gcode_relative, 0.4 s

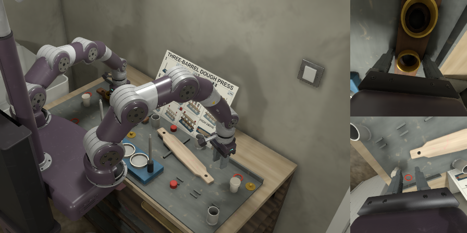R 458 -378 141, 0 0 -100, 34 94 0, 34. L 565 255 26, -1 -3 -100, 100 -8 -1, 78. Base. Camera -467 -836 1226, 61 45 -65, 62 -78 4

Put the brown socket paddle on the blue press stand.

T2 G91 G1 X0.3 Y-0.2 Z-0.3 A0.0 B0.0 C0.0 S50.2
